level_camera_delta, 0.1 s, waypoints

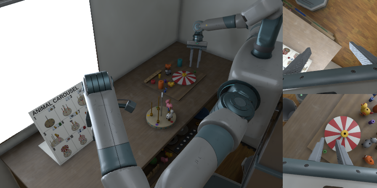R 351 963 1476, -7 94 -35, -98 0 21, 37. L -116 664 527, 0 100 0, 6 0 -100, 128. Base. Camera 1818, 0 63 77, 100 1 0

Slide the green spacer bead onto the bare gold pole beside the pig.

R521511542501510500495 L500500499499501499500 B500500500
